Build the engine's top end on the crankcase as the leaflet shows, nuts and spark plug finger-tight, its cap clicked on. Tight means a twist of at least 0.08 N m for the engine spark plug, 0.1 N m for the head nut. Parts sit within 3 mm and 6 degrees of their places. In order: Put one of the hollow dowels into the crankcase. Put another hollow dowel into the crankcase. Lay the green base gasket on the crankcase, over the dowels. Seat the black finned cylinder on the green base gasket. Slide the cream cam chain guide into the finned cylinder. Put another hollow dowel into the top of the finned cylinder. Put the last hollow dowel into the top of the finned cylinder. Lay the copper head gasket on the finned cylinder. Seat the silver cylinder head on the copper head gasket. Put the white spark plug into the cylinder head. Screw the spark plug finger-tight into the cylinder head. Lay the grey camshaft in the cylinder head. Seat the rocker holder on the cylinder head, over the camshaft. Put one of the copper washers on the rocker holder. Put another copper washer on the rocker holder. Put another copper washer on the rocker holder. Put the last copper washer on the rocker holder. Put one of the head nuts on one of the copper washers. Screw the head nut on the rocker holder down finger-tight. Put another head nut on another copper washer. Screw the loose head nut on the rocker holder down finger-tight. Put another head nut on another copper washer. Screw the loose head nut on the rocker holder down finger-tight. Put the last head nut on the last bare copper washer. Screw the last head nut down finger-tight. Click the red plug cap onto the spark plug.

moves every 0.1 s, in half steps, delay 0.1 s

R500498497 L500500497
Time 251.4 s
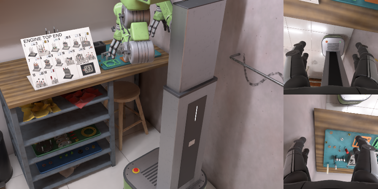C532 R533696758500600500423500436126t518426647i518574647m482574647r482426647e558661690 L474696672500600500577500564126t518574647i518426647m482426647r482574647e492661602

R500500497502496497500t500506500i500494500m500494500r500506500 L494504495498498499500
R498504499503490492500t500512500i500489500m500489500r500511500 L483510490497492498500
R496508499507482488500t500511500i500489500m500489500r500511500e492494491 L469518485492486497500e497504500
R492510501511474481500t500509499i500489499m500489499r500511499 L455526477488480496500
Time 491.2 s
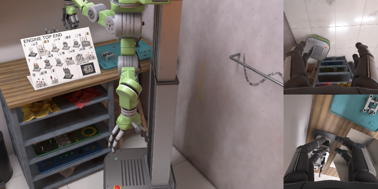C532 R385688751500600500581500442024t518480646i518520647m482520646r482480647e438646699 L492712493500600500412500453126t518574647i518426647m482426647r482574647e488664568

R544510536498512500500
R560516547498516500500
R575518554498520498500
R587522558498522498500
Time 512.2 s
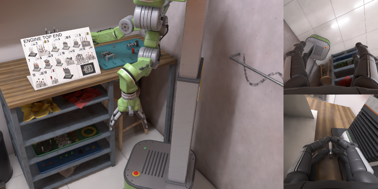C532 R371734719418549471456477587000t518493646i518506646m482510647r482489647e483666707 L490712521500600500401500486126t518574647i518426647m482426647r482574647e512665593

R516500506
R521500506
R521500506
R521500506
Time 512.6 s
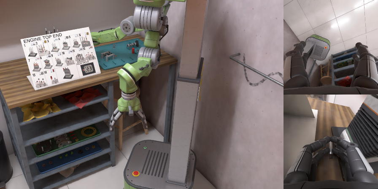C532 R373734720418549471456477587000t518493646i518506646m482510647r482490647e485666707 L490712521500600500401500486126t518574647i518426647m482426647r482574647e512665593

R521500508
R525500513
R530500516
R533500519
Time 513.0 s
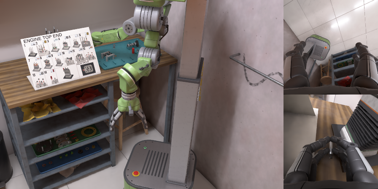C532 R378734722418549471456477587000t518493646i518506646m482510647r482490647e489668707 L490712521500600500401500486126t518574647i518426647m482426647r482574647e512665593

R533500519
R535500519
R535500521
R533500519
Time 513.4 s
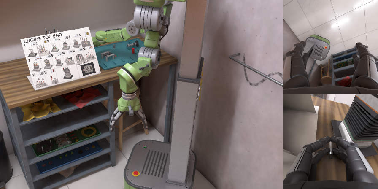C532 R385734726418549471456477587000t518493646i518506646m482510647r482490647e494669707 L490712521500600500401500486126t518574647i518426647m482426647r482574647e512665593

R533500519
R533500519
R535500521
R534500521
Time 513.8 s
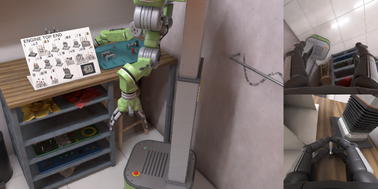C532 R391734730418549471456477587000t518493646i518506646m482510647r482490647e499670707 L490712521500600500401500486126t518574647i518426647m482426647r482574647e512665593

R533500519
R530500518
R527500515
R517500509
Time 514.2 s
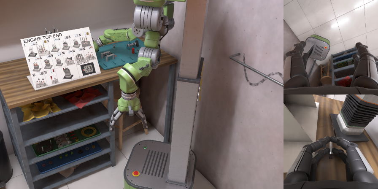C532 R398734734418549471456477587000t518493646i518506646m482510647r482490647e503671708 L490712521500600500401500486126t518574647i518426647m482426647r482574647e512665593

hold
hold
hold
R502498499t500501499i500497498m500495498r500506497
R502496499499500498500t500494500i500505499m500502499r500499498
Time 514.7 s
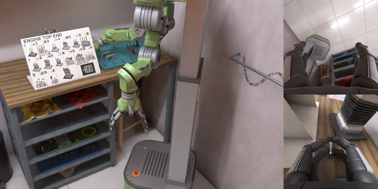C532 R399734735418549471456477587000t518493646i518506646m482510647r482490647e504671708 L490712521500600500401500486126t518574647i518426647m482426647r482574647e512665593

R498494499502502485500t500487500i500514500m500510500r500491499
R494494500504504472500t500486501i500516501m500512500r500488500
R492492500506506465500m500511501r500488501
R489490499505506463500r500494500
